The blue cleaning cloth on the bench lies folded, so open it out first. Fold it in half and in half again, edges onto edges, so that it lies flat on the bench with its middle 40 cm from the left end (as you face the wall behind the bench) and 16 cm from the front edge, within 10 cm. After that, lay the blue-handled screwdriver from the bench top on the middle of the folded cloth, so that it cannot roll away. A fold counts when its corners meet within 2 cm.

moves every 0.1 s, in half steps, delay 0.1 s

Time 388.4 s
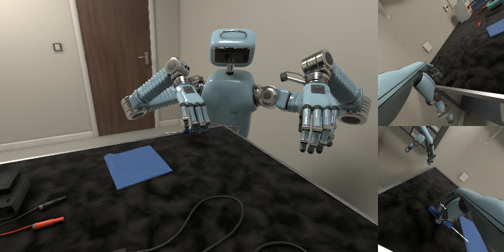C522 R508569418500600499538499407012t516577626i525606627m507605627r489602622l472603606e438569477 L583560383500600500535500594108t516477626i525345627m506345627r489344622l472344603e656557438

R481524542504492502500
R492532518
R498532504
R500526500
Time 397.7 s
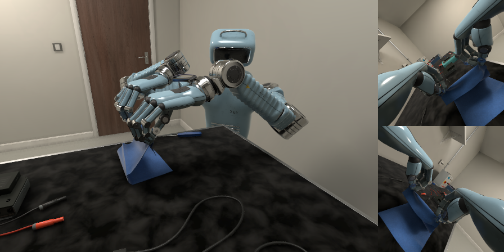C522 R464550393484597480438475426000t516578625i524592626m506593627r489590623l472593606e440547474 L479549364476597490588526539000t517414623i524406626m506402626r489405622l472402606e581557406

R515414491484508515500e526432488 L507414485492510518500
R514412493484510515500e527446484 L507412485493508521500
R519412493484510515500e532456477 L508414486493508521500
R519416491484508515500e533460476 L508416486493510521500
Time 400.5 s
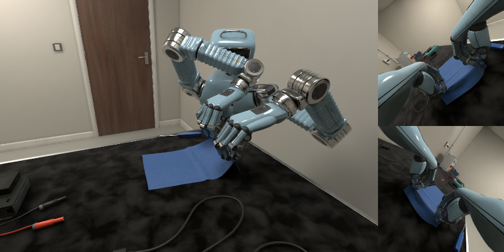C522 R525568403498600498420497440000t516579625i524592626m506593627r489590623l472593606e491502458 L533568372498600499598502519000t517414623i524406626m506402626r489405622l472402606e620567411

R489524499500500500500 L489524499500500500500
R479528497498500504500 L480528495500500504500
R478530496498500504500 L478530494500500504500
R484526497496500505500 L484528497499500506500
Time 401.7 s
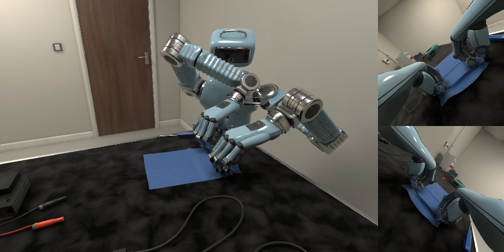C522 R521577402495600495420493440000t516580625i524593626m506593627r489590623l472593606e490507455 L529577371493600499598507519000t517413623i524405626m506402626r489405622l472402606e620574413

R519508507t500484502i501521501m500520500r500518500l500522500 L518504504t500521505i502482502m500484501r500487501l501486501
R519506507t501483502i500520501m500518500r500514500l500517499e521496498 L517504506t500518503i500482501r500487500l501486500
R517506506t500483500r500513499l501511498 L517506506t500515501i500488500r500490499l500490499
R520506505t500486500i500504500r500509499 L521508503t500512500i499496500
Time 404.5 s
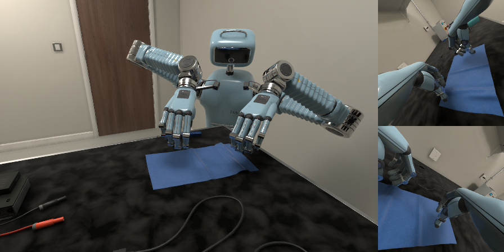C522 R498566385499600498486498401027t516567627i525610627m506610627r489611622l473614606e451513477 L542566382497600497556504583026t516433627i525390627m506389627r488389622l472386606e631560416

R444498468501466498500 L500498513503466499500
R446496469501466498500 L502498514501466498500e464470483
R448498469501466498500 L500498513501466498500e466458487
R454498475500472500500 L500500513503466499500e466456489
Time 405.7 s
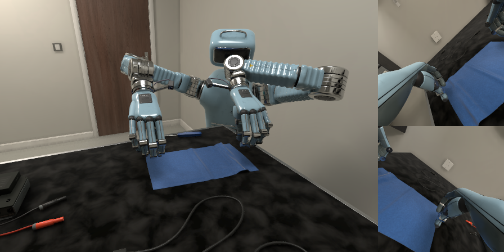C522 R480566374501600500526499403027t516567627i525610627m506610627r489611622l473614606e442524481 L543566391500600500480500598026t516433627i525390627m506389627r488389622l472386606e609528412

L501498503500494500500
L500500500
hold
hold
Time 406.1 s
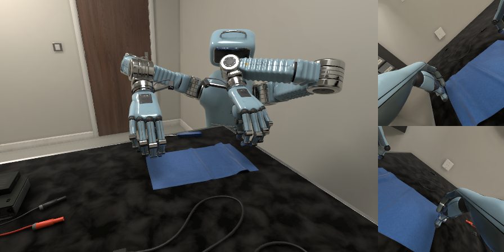C522 R480566374501600500526499403027t516567627i525610627m506610627r489611622l473614606e442525481 L543565391500600500474500597026t516433627i525390627m506389627r488389622l472386606e607523413

hold
L498510499
R501502498500498500500 L498520499500498500500e495494502
R500516491502496501500 L496528498500496500500e492490503
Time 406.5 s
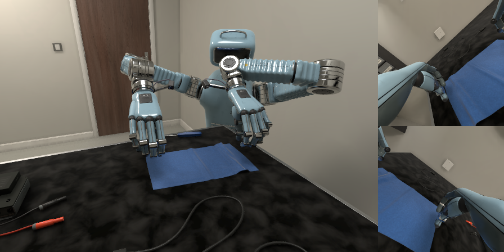C522 R480566374501600500526499403027t516567627i525610627m506610627r489611622l473614606e442525481 L543567391500600500474500597026t516433627i525390627m506389627r488389622l472386606e606524413

R499530484500494500500 L496530498500496500500e495490502
R499540482500494500500 L496532498500496500500e490490502
R501542489500496500500 L495530497e488490503
R500538496 L496528498500498500500e490492502
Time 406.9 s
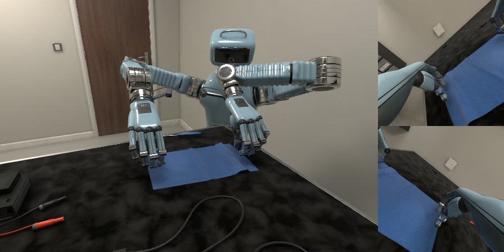C522 R480573371501600500530500405027t516567627i525610627m506610627r489611622l473614606e443527478 L542574391500600500471500596026t516433627i525390627m506389627r488389622l472386606e605521414

R499530497 L498522499500498500500e490494502
R500514500 L499510502
R501506503
hold
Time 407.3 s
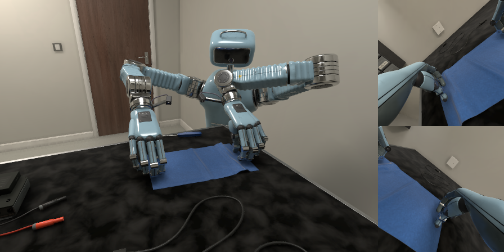C522 R480577371501600500530499405026t516567627i525610627m506610627r489611622l473614606e442530477 L541577390500600499470501595026t516433627i525390627m506389627r488389622l472386606e603520414

hold
Rt500505501i500495500m500495500r500495500l500495500 Lt500495501i500505500m500505500r500505500l500505500
Rt500506499 Lt500494500
Rt500506499m500495500r500495500l500495500 Lr500505500l500505500
Ri500495500m500495500r500495500l500495500 Lt500497499i500505500m500505500r500505500l500505500
Rm500495500r500495500l500495500 Lm500505500r500505500l500505500
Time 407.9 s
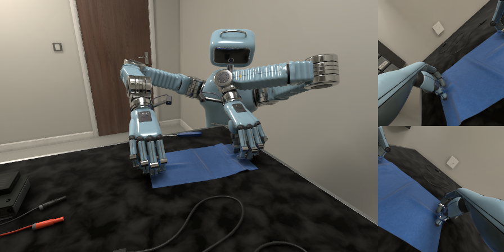C522 R480577371501600500530499405016t516573626i525606627m506605627r489606622l473608606e442530477 L541577390500600499470501596017t516428627i525394627m506394627r488394622l472392606e603520414

Ri500495501r500495500l500495500 L500504500i500504500r500505500l500505500
Rt500496501i500495500m500495500r500495500l500495500 Li500505500m500505500r500505500l500505500
Ri500495500m500495500r500495500l500495500 Lt500504501i500504500m500505500r500505500l500505500
Ri500495500r500495500l500495500 Li500504500r500505500l500506500
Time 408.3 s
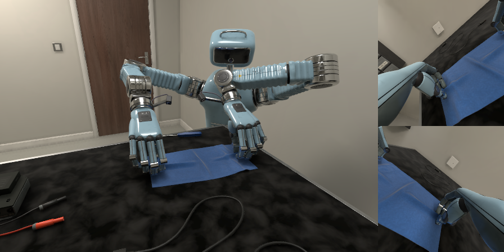C522 R480577371501600500530500405010t516574626i525601627m506600627r489600622l472603606e442530477 L541577391500600500471500596012t516427627i525398627m506399627r488400622l472397606e603520414

Ri500495500m500495500r500495500l500495500 Li500504500m500504500r500505500l501506500
Ri500495500m500495500r500495500l500495500 Li500504500m500504500r500505500l501506500
Ri500495500r500495500l500495500 Li500504500m500504500r500505500
R498506504500500500500i500495500m500496500 Li500505500m500504500r500504500
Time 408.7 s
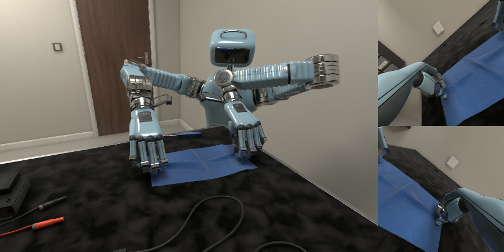C522 R480577370501600500530500405005t515573627i525594627m506594627r489594622l472596606e442530477 L541577390500600500470500595007t516428628i525404627m506405627r488406622l473405607e603520414

Rt501510497i499498499m500499500 Lm500504500
Rt502515495i498496498m500499499 Li500505500m500504500
Rt502519493i498494497m500498498 Lt500497499i499502500m500500499
Rm500497499 Lt501492495i499504498m500501499
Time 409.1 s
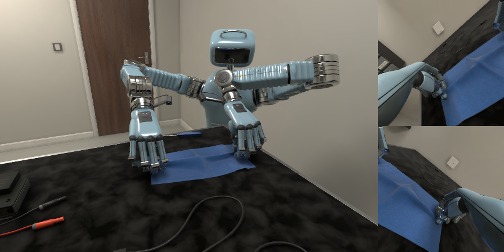C522 R480577371501600500530499405000t516577626i525591627m506592627r489591622l472593606e442530477 L541577390500600500470500595002t516428628i525409627m506409627r488410622l473407607e603520414

Lt502482493i498509497m500506498
R497494501t502513496 L502496501e500490504
R497480501 L502478501t501485496e502472514
R499464502 L502464501m499505499e503462521
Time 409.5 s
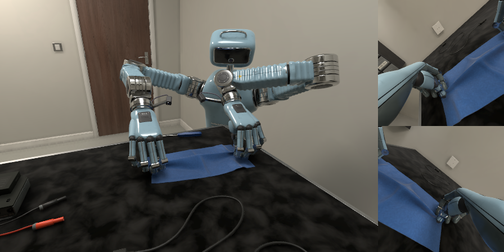C522 R480577371501600500530500405000t516580624i525591626m507593627r489590622l472593606e442530477 L541577390500600500470500596000t516423624i526411626m507410626r488410622l473407607e603519414

R500458500 L504460502e504460524
R500468500 L502468501i496507498e502470519
R500484500 Le500486509
hold
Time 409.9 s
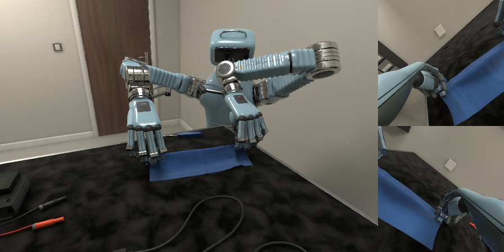C522 R480569371501600500530500405000t516581624i525592627m507593627r489590622l472593606e443527477 L541570390500600500470500595000t516422625i526411627m506410627r488410622l473407607e604511419

Li498509497
L501498503
hold
hold
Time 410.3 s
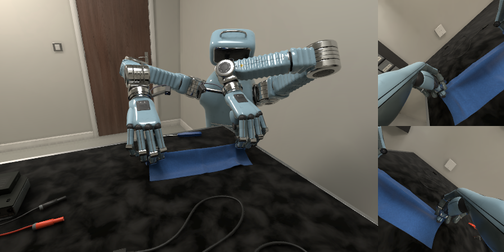C522 R480569371501600500530500405000t516581624i525592627m507593627r489590622l472593606e443527477 L541569390500600500470500595000t516422625i525411627m506410627r488410622l473407607e604511419

Li497508497
R502500501
hold
hold
hold
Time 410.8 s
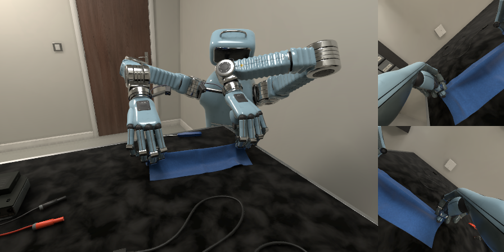C522 R480569371501600500530500405000t516581624i525592627m507593627r489590622l472593606e443527477 L541569390500600500470500596000t516422625i524410627m506410627r488410622l473407607e604511419

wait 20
R503484497496494498500 L501482507496494498500e491480511
R505464494492490498500 L500464515493490497500e478458525
R509448491488486497500 L500448524489486495500e468444536
R510446492487484494500 L500446529487482494500e463446538
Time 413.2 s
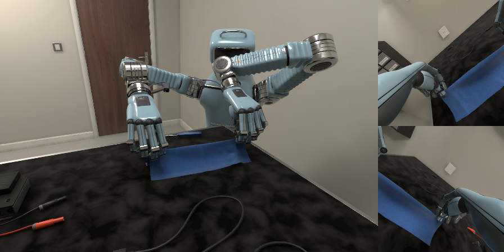C522 R480564369502600496535496406000t516581624i525592627m507593627r489590622l472593606e443528477 L541564392502600496466504594000t516422625i524410627m506410627r488410622l473407607e602507422

R505474504487488494500 L495474531487486494500e457458531
R493508521489494495500 L488508532489494495500e453472525
R482522540491498496500 L481522542491498496500e448482518
R477524551493500497500 L476524553493500497500e444490512
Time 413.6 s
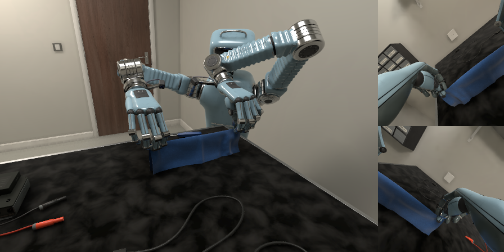C522 R481561371506599488542486410000t516581624i525592627m507593627r489590622l472593606e441530480 L540561399506599487458514590000t516422625i524410627m506410627r488410622l473407607e593497429

R477526555495500497500 L476526557e442494511
R477532555 L477530555499500497500e440488521
R476534553 L477534551e439484532
R477534551 L477534549500500500500
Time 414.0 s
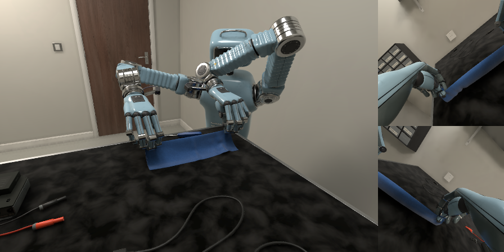C522 R475567383507598484541482411000t516581624i525592627m507593627r489590622l472593606e434532493 L534567410508598484459518589000t516422625i524410627m506410627r488410622l473407607e580495432

R479532545 L481532546
R484526539 L483526541
R487520534 L485520533
R488514525 L488516525t501489498
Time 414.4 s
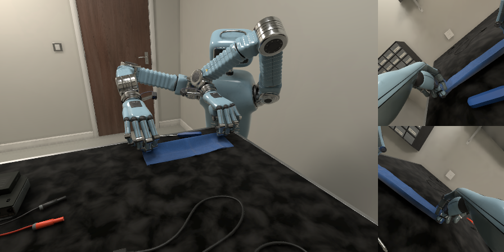C522 R471574392507598484541483411000t516581624i525592627m507593627r489590622l472593606e431535503 L530574420507598484459518589000t516422625i524410627m506410627r488410622l473407607e568495436

R493508515 L493510515t501494500i499502499m500500499r500496500l499496500
Lt501501500i501491500m500490500r500488500l499490500
Lt500506501i501484500m500484500r500488500l500489501
Lt500508501i500484500m500484501r500488500l500489500
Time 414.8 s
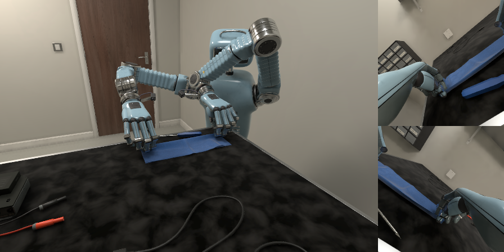C522 R470575395507599484541483411000t516581624i525592627m507593627r489590622l472593606e430535507 L529575422507598484459518589001t516422626i525406627m506405627r488403622l472400607e564496438

Lm500491500r500492500l501491499
L502498501t500504501i500497500m500497500l500494499
L502490501
L502480501t500499499
